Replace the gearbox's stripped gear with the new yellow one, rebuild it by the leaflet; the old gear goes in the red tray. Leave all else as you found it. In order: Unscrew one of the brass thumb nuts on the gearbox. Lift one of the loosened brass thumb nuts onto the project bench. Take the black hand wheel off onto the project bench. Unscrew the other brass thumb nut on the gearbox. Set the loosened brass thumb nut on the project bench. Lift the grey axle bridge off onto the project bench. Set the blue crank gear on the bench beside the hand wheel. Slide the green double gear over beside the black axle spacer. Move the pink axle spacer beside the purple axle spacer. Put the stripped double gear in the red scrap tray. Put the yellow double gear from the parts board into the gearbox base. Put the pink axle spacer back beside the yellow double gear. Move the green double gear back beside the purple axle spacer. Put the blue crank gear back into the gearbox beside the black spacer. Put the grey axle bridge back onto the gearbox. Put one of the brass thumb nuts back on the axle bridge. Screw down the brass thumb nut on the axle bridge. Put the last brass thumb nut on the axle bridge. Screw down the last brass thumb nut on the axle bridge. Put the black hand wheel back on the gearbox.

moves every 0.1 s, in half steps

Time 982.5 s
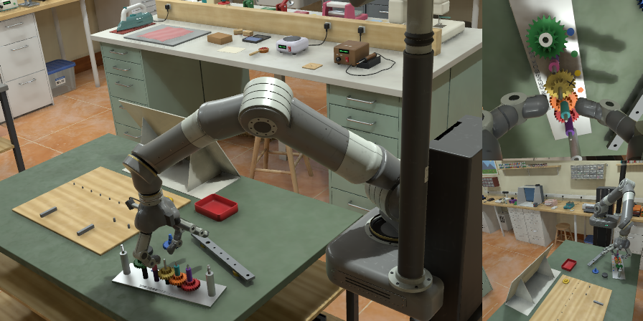C526 R431742605504600504567494574029t500472658i530622660m500525660r470623658e503625559

R500526500r500502498
R501534498500502500500i500505496
R500536500
R501530503i500502498
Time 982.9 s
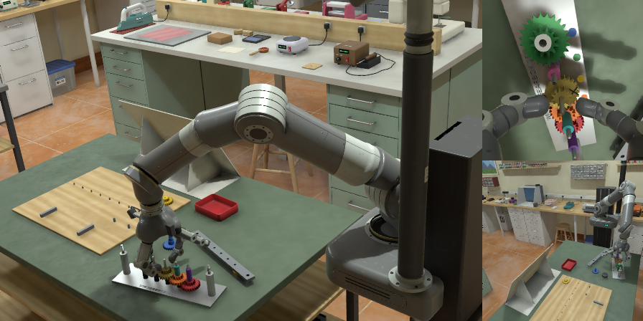C526 R431750605504600504568494573029t500472658i530625657m500525660r470623659e501629558

R502520501
R500510500
hold
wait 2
Rt500505500m500495500r500502498
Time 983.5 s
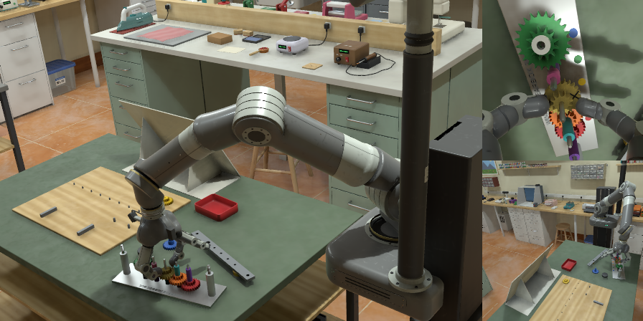C526 R431752605504600504568494573029t500472658i530624657m500525660r470623659e499630558

hold
Rt500505500m500495500
Rt500504500m500495500
Rt500498499m500495500
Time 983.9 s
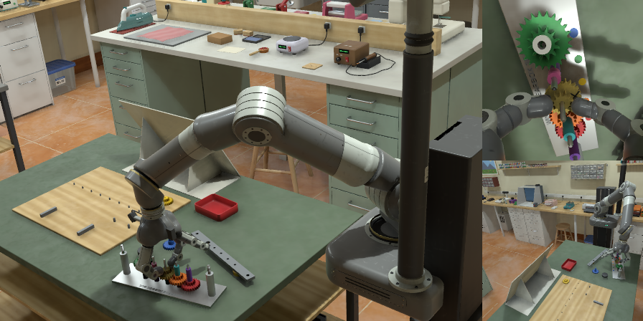C526 R430751604504600504568494573020t500477659i530624657m500520660r470622659e500630558

R502500501t500499499m500499500
Rt500502498i500498502m500495497r500501499
Ri500494505m500497497r500499501
Rt500504499m500495498r500497502
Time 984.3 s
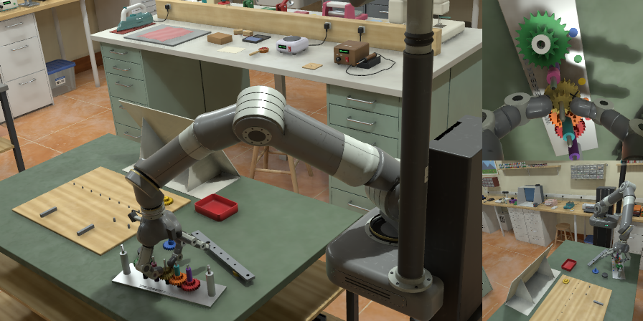C526 R431751605504600504568494573019t500476658i530622659m500519660r470621660e500630558

Rt500505498i500495504r500497503
Ri500493505m500493497r500496503
Rt500505498i500492506m500492496r500493505
Rt500506498i500492506m500491496r500493505
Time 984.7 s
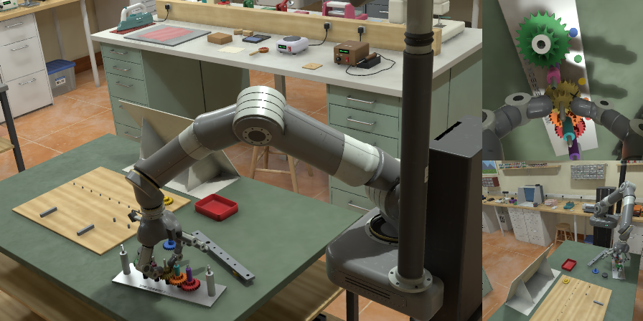C526 R431751604504600504568494573019t500476658i530614666m500519660r470616664e500630558

R500496500t500506497i500492505m500490495r500492505
R500482500t500507497m500489495r500492505
R500460500i500495503r500492505
R502446501t500508496i500494503m500488494r500492505
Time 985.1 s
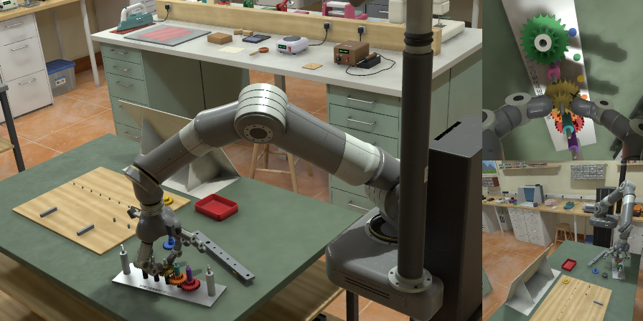C526 R431747604504600504568494573019t500477658i530606671m500519660r470606671e501628558

R502442501t500507497i500493504m500489495r500493504
R500456500t500505498i500493503m500493497r500494503
R500480500t500504498i500495502m500494497
Rr500497501
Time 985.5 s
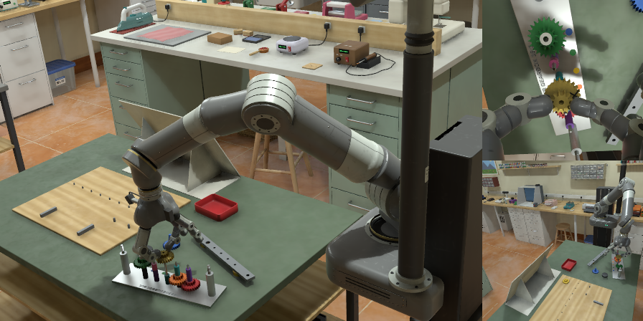C526 R431738604504600504568494573019t500477658i530597675m500519660r470599675e505624558

hold
Ri500501500
R501488504500502500500
R503470510500504500500
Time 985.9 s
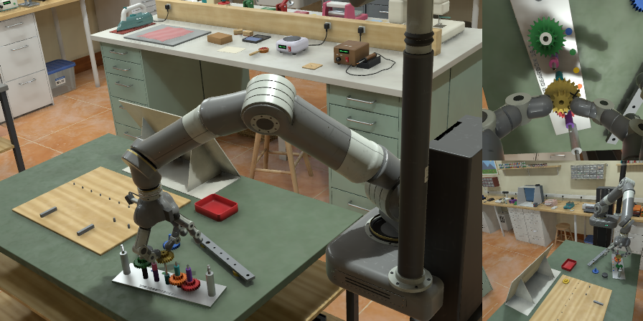C526 R431737605504600504569494573019t500477658i530598675m500519660r470597675e505624558

R508462531500510500500
R518466562500522500500
R526478588500530500500
R531490598498534499500m500493497
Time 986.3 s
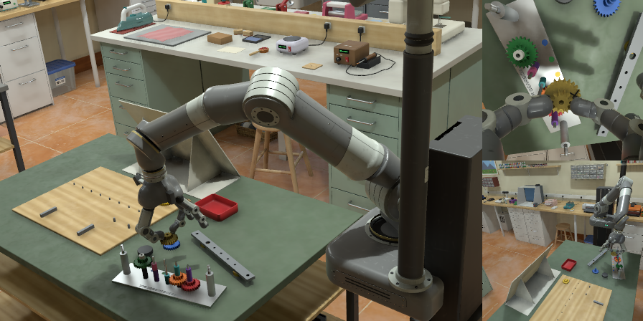C526 R434730617504600504579494562019t500477658i530598675m500519660r470597675e506621563

R530498600498536499500i500499500m500494497e481514536
R530500600501536498500m500493496
R530500600501534498500t500505498i500498501m500492496r500499500
R530500600500534500500t500506497m500491495r500499501
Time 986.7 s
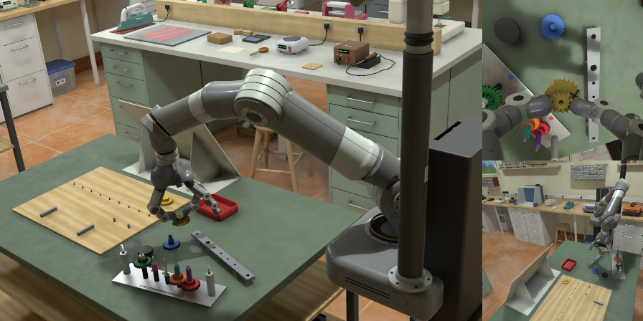C526 R441730639506600502592494538019t500476658i530596675m500519660r470596675e501625572

R532500602502536501500m500490495r500499501
R530500600502536501500t500507496m500489494
R529500599502534501500t500508496i500499500m500487493
R530500602500534500500r500499500
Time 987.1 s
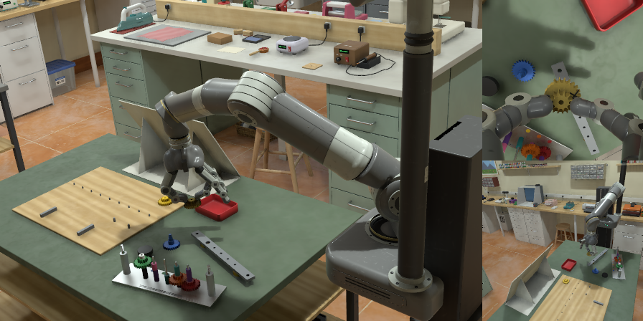C526 R448730661506600501599494511019t500476659i530595676m500519660r470596676e498630584

R532500601500536500500
R532500601501536503500
R533510599501532503500
R534524597500530500500
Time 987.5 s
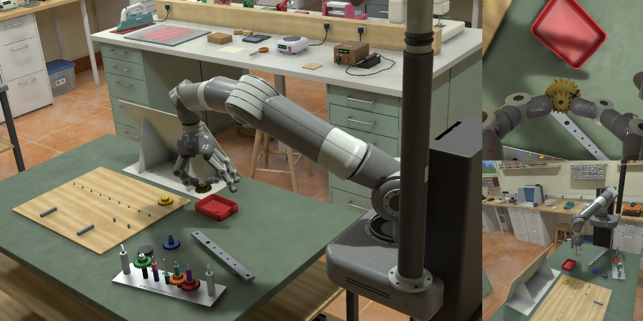C526 R455731683506600499599494485019t500476659i530595676m500519660r470595676e496638600

R530544583500522500500
R525566560502510501500
R520568535
R512552515
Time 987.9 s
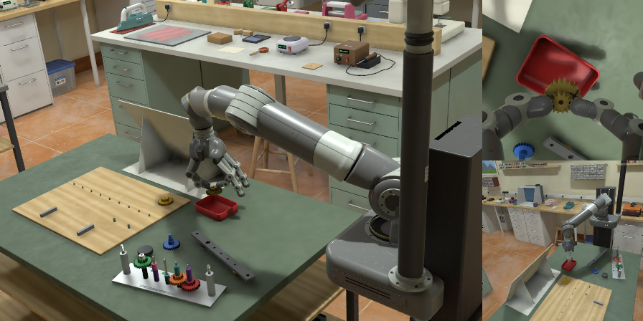C526 R461743698507600498596493474019t500476659i530595676m500519660r470595676e495648612

R503532503
hold
Rt500506497m500491495r500499500
R500498500t500504498m500494497
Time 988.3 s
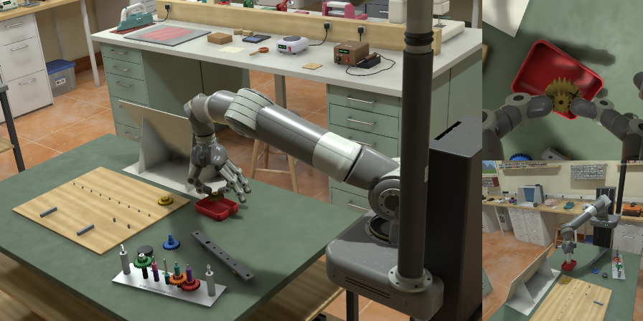C526 R461748698506600498596494474019t500476659i530595676m500519660r470594676e494649612

Ri500501500r500501500
R500510500499500502500i500502499r500503499
R502526501501500504500
R504540501502502507500
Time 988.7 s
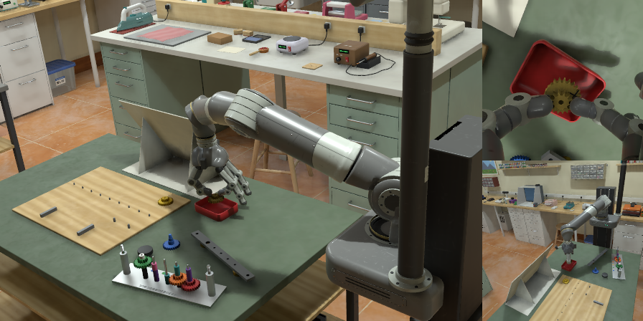C526 R461750698505600499597495474019t500476659i530596675m500519660r470596676e494650613

R503546499501502509500
R503540499i500501500m500493497
R502528501t500505497i500500501m500492496
R500516500t500504498i500498501m500493497r500499501
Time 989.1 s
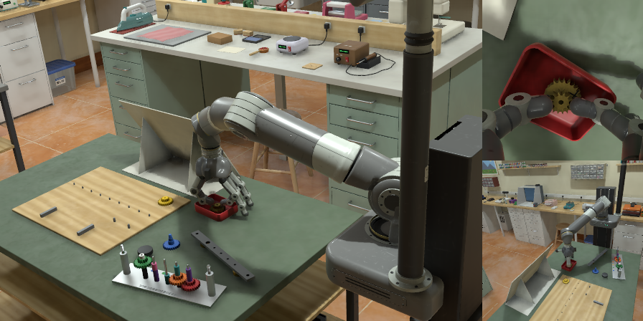C526 R462759698501600499596499474019t500476659i530597675m500519660r470596675e494652614

Ri500499500m500494497
R500500500r500501500
Rr500501499
Ri500501500
Rt500502499m500497499
Rt500501500i500499500m500499500r500500501
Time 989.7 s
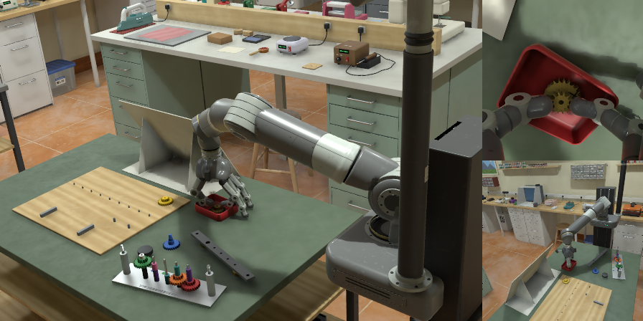C526 R462760698501600499596499474019t500476659i530597675m500519660r470597675e493652614

Rt500498500m500502500
Rt500497500m500503500r500499501
Rt500495500i500502499m500506500r500501499
Ri500513493m500506500r500513492
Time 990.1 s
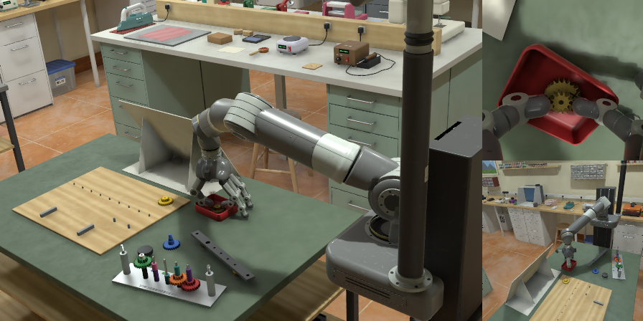C526 R462760698501600499596499474026t500473659i530597675m500523660r470598675e493652614

Rt500498499i500522488r500520487
Ri500520488r500520487
Ri500514490r500514490
Ri500506495r500509493
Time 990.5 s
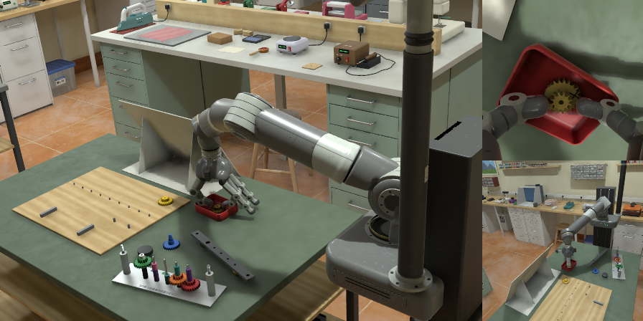C526 R462760698501600499596499474030t500472658i530618663m500526660r470620661e493652614

Rr500505495
Ri500505496r500503497
Ri500504496r500502498
hold
R500490500i500504497
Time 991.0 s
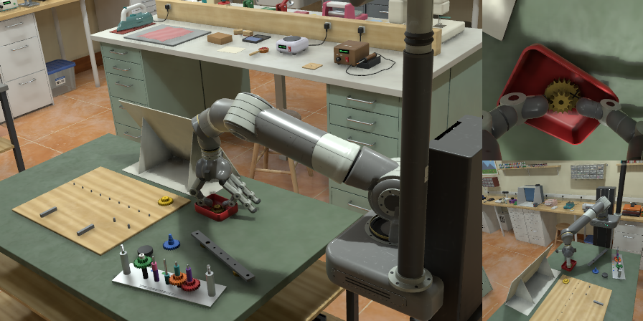C526 R462760698501600499596499474031t500472658i530621660m500526660r470624657e493652614

R500468500i500505496
R496444494499498502500i500503497
R491428484497498501500
R487422472494490500500i500501499
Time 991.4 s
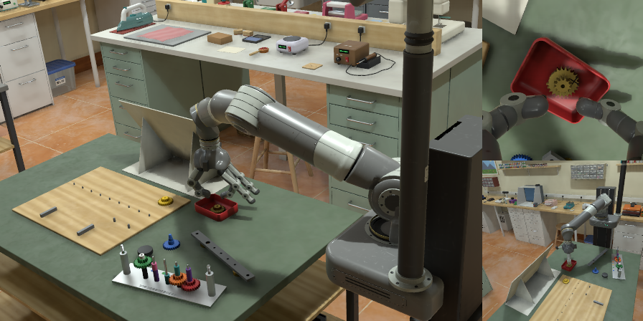C526 R461749697500600499597500474031t500472658i530623659m500526660r470624657e495646611

R481426459492474499500
R480444455490452499500e513470488
R482470460491428497500
R483492477491414497500i500502498
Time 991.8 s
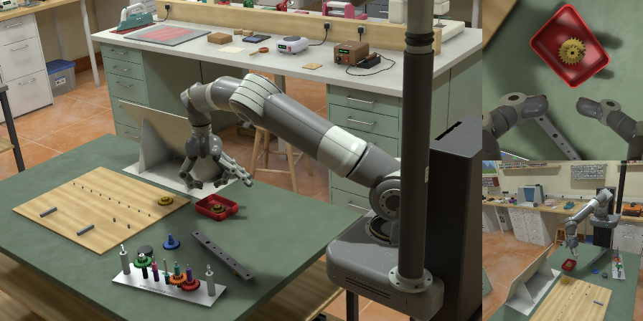C526 R457737688503600493599498510031t500472658i530624658m500526660r470624657e498639609

R478498496491410497500
R471500509493408495500
R467502516495408496500
R465502521496410494500
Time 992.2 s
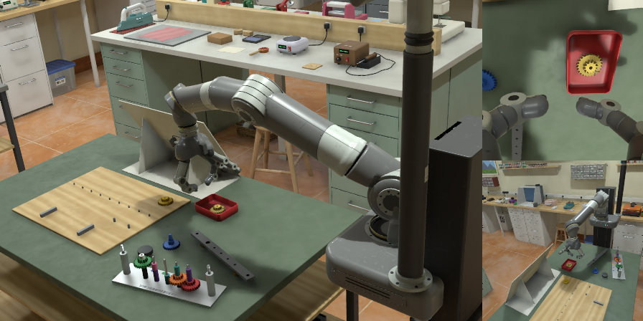C526 R451736689511599493569497573031t500472658i530623659m500526660r470624657e499643616

R465500528496410492500
R463500527498410493500
R461502526500410494500
R463500527500410494500
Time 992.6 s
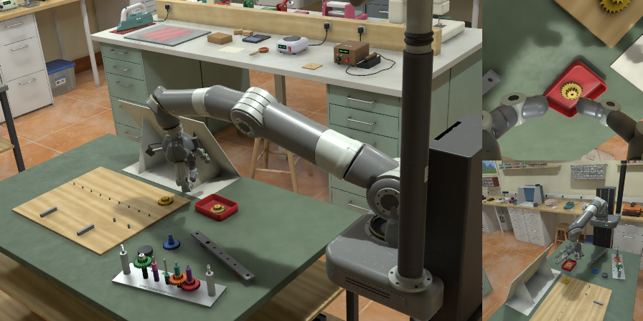C526 R443736695519598502505497600031t500472658i530623659m500526660r470624657e498654623

R465500528502410494500
R465502528504410495500
R463500525506410496500
R465500528508410496500
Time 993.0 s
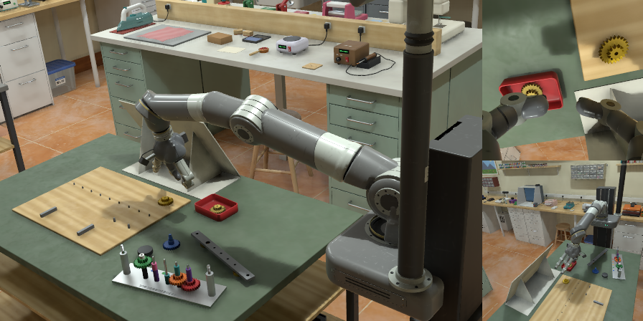C526 R435737701517597517440496580031t500472658i530623659m500526660r470624657e497658624

R465498528508410496500
R467498528507410498500
R467502528508410501500
R467506528508410503500
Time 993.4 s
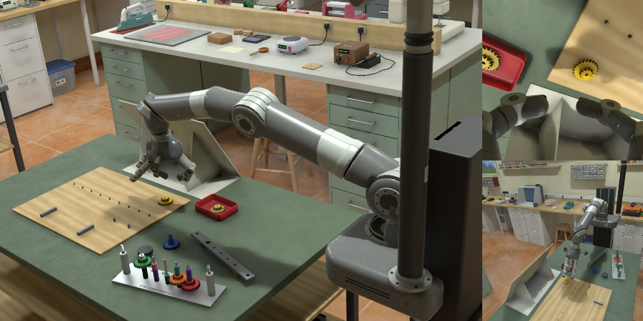C526 R427737708502596529402496522031t500472658i530623659m500526660r470624657e499653624

R467512528508410503500
R467522528507412505500
R471538528506420506500
R479546522504440506500
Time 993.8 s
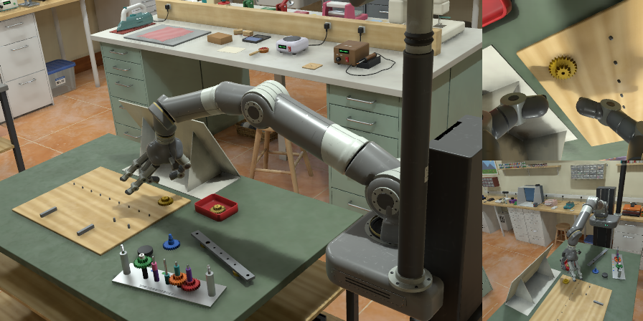C526 R419742714481594528410495456031t500472658i530623659m500526660r470624657e505652632

R488546511502468505500
R495534502501488503500
hold
hold
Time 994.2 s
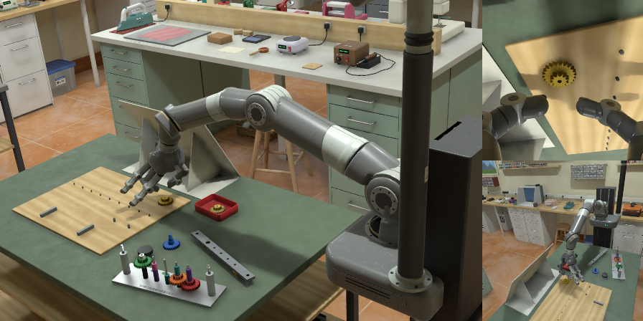C526 R417749715476593526418494443031t500472658i530623659m500526660r470624657e506656636

hold
R500500500
R500508500
R500522500
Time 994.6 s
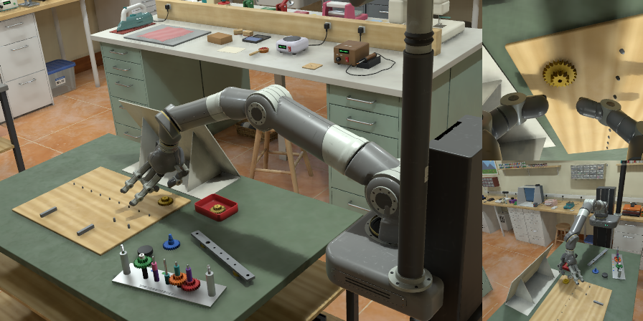C526 R418749716475593526418494443031t500472658i530623659m500526660r470624657e506656636

R502532501
R502538501
R500534500
R500526500
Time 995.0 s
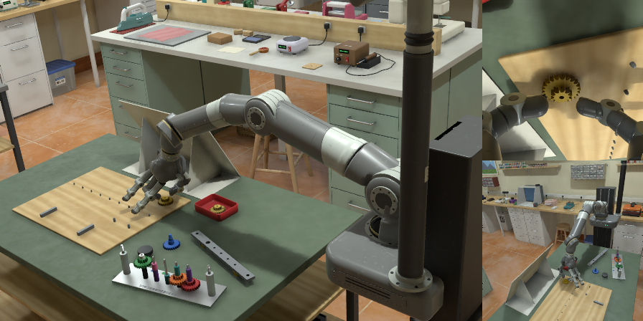C526 R418757716476593526418494444031t500472658i530623659m500526660r470624657e506660637

R500514500
hold
hold
R501500498
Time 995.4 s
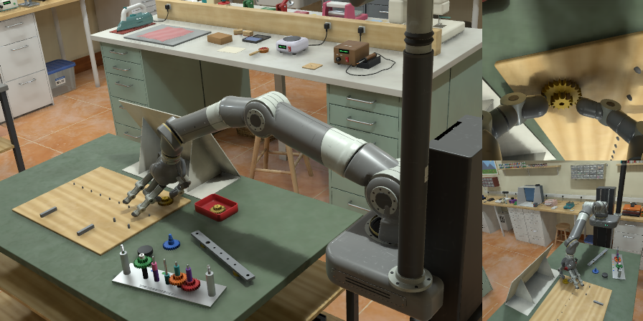C526 R418759716475593526418494443031t500472658i530623659m500526660r470624657e505661637

hold
R500500500
Rt500505500i500502498m500495500
hold
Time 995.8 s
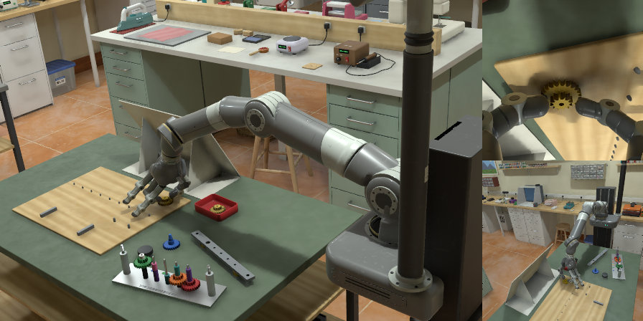C526 R418759716475593526418494443027t500474658i530623659m500524660r470624657e505661637

Rm500495500
Rt500503500m500495500
Rt500503500m500495500
Rt500500499i500502498m500496498r500499501
Rt500501498i500499500m500496497r500496504
